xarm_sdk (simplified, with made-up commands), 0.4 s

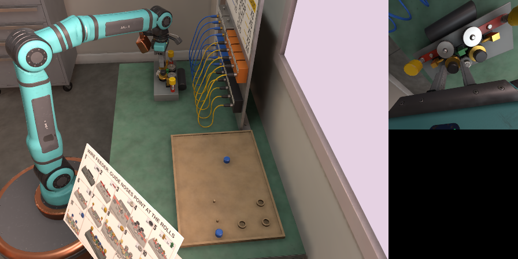R 667 170 102, 1 0 -100, -56 -83 0, 33. Base. Camera 192 -1101 1018, 32 63 -71, 90 -44 2
arm.set_servo_cartesian([667.2, 170.4, 101.8, -179.9, -0.3, -34.1])
arm.set_gripper_position(254)
base.move(0.0, 0.0, 0.0)

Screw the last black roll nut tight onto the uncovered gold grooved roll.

arm.set_servo_cartesian([666.8, 170.7, 101.4, -179.9, -0.2, -31.8])
arm.set_gripper_position(0)
base.move(0.0, 0.1, 0.0)
